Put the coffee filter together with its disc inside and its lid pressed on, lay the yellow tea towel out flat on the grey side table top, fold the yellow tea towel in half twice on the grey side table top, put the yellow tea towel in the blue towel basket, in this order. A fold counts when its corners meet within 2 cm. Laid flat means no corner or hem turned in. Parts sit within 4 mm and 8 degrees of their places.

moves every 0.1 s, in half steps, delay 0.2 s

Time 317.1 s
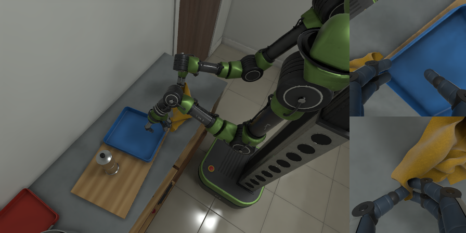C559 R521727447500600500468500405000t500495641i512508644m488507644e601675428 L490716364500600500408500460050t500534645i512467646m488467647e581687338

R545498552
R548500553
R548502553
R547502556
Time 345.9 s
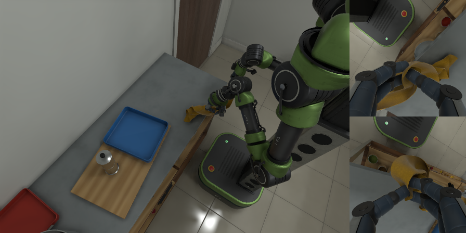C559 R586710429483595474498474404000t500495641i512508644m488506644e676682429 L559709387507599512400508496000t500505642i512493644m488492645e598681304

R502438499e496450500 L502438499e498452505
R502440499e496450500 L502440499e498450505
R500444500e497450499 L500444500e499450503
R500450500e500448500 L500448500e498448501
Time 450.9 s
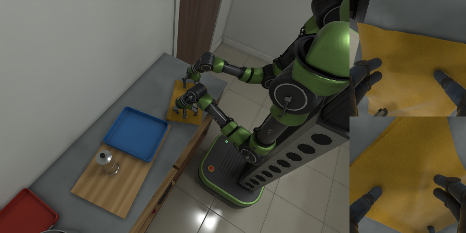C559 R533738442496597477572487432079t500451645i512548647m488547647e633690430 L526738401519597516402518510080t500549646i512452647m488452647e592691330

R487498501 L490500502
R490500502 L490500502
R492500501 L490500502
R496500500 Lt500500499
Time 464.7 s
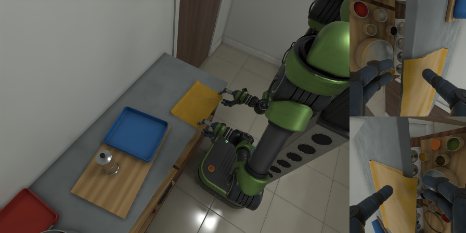C559 R582742433434562542552579467045t500468645i512530647m488531647e674680464 L548743380434561543448421533045t500531646i512470647m488470647e567674285

R496504500 L490516507
R495502502 L491518504
R495502502 L495516502
R493502503 L496512502
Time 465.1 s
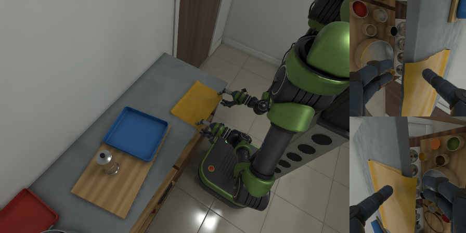C559 R581743433434562542552579467045t500468645i512530647m488531647e674681462 L546745381434562542448421533045t500531646i512470647m488470647e573675284

R495500502 L500508500
R493500503 L504504498
R493500503 L508502494
R494500505 L510500493
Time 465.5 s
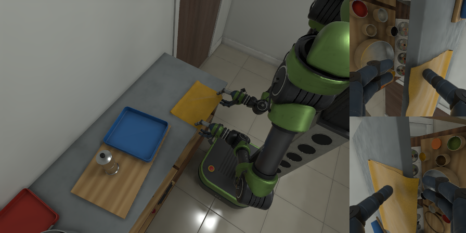C559 R580743434434562542552579467045t500468645i512530647m488531647e675681461 L545747382434561543448421533045t500532646i512470647m488470647e576676284

R494500505 L512498492
R494498505 L510494493
L507488497
L503482501t500498499
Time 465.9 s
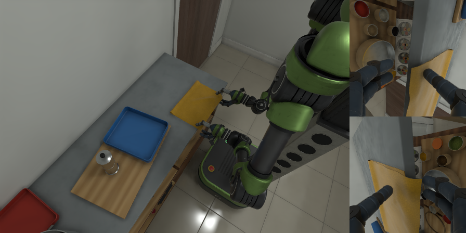C559 R578743435434562542552579467045t500468645i512530647m488531647e676681460 L547747380434561543448421533046t500533646i512470647m488470647e571676285

R500498500 L502482504t500499500
L499486503
Lt500501500
hold
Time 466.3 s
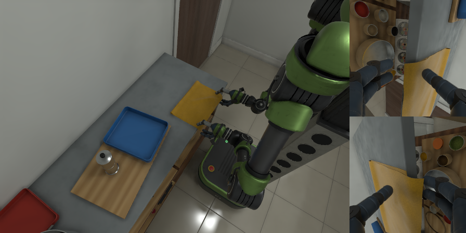C559 R578743435434562542552579467045t500468645i512530647m488531647e677681459 L547744380434562543448421533044t500531645i512470647m488470647e568675285

hold
hold
L499498503
L496498506
L490496511
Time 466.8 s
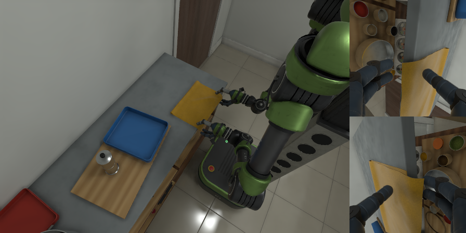C559 R578743435434562542552579467045t500468645i512530647m488531647e677681459 L547744381434562543448421533045t500532645i512470647m488470647e569675285

R501498502t500503500i500498500m500497500 L486496513t500497500i500502500m500502500
Rt500504499i500497499 L487496510t500496499i500503499m500504499
R502498499t500503500i500497500m500497500 L490496507t500497500i500504500
R503496497t500504500i500495500m500495500 L495496504t500496500i500505500m500505500
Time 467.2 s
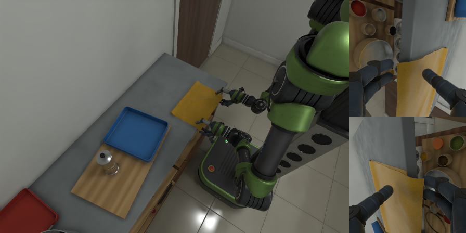C559 R578743435434562542552579467043t500470645i512530647m488530647e677681459 L545743382434562542448421533043t500531645i512470647m488470647e574675283

R505494496m500495500 L500494500t500494499i500505499m500505499
R507492497t500504500i500495500m500495500 L505490498t500498500i500503500m500502500
R507492497t500504500i500495500m500495500 L506488495t500496500i500505500m500505500
R507492497t500504500i500495500m500495500 L506490495t500497501
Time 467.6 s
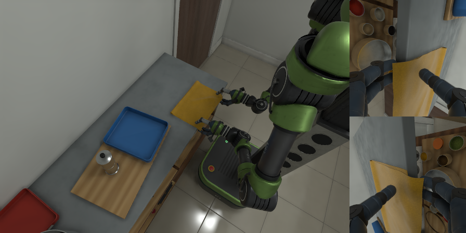C559 R578742435434562542552579467034t500474645i512525646m488525647e677681460 L544742383434562543448421533032t500525645i512476646m488476646e578675283

R505494498t500508500i500495500m500495500 L505492496t500493500i500504500m500508500
R506496499t500504500i500495500m500495500 L505494496t500496500i500505500m500505500
Rt500504500i500495500m500495500 L505496496t500496500m500505500
R504500498t500504500i500495500m500495500 L505500498t500496500i500505500m500504500
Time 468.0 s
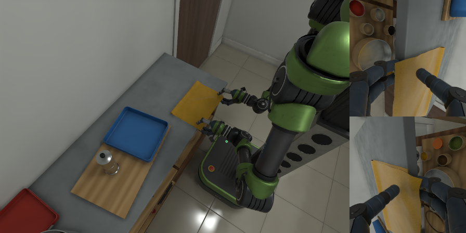C559 R579741434434562542552579467022t500480645i512519646m488519647e676680461 L545741382434562543448421533023t500520645i512480646m488481646e575674282

R504502498i500495500m500495500 L505504498t500496500i500505500m500504500
R503504497t500504500i500495500m500495500 Lt500496500i500505500m500505500
R504504498t500504500i500495500m500495500 L504504498t500496500i500505500m500505500
R503504497t500504500i500495500m500495500 L503504497t500496500i500505500m500505500
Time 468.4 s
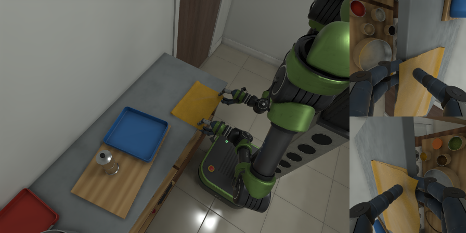C559 R580741434434562542552579467012t500485645i512514647m488513647e676680462 L546741382434562543448421533013t500516645i512486646m488486646e573674283

R503504497t500504500i500495500m500495500 L503504497t500496500i500505500m500505500
Rt500504500i500495500m500495500 Lt500496500i500505500m500505500
Rt500504500i500495500m500495500 Lt500496500i500505500m500505500
Rt500504500i500495500m500495500 Lt500496500i500505500m500505500
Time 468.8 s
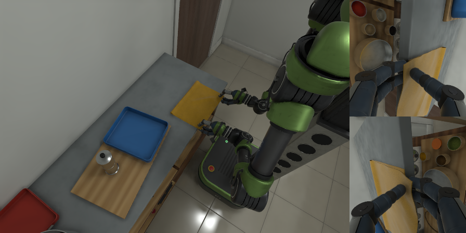C559 R580742433434562542552579467002t500489645i512508647m488508647e675680462 L547742381434562543448421533003t500511645i512491647m488492647e571674283

Rt500504500i500495500m500494500 Lt500496500i500505500m500505500
Rt500505500i500494500 Lt500495500i500505500m500505500
Rt500506498i500495498m500494498
Rt500517492i500486493m500486493 Lt500493497i500506497m500507497
Rt500527484i500478487m500478487 Lt500482491i500515493m500516492
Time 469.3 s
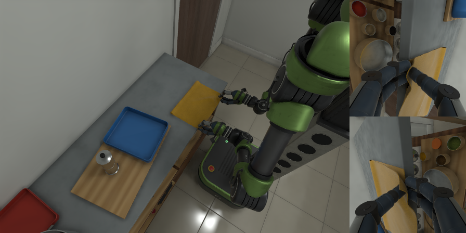C559 R580742433434562542552579467000t500491647i512504648m488504648e674680462 L547742381434562543448421533000t500508647i512496648m488495648e571674283

Rt500529482i500476486m500476486 Lt500473484i500522488m500523487
Lt500471482i500523487m500524486
Ri500479488
Lt500473483
hold
R504496498 L504498498
R507494497 L505494498
R509490496 L505488498
R507486497 L502484499
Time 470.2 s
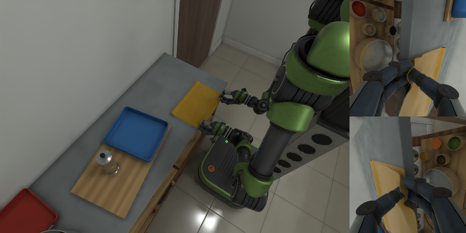C559 R581742433434562542552579467000t500494645i512501646m488503647e674680462 L547742381434562543448421533000t500506645i512498647m488498647e570674283

R502480499 L498478501
R496476502 L495476502
R492476506 L492474506
R490476507 L489474509
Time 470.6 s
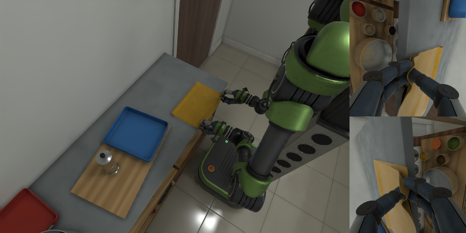C559 R581740433434562542552579467000t500494645i512501646m488503647e674680464 L547739381434562543448421533000t500506645i512498647m488498647e569673283

R492482506 L490482507
hold
hold
hold
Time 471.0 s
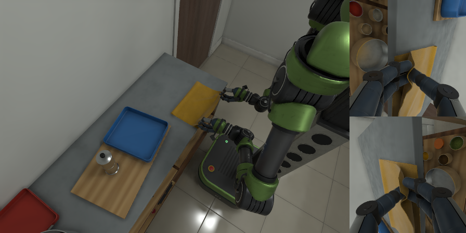C559 R580736434434562542552579467000t500494645i512501646m488503647e677679464 L545735382434562542448421533000t500506645i512498647m488498647e574672280

hold
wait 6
R496498502 L499496503
R491494504 L494494505
R481486511499500498500 L485486511498500496500
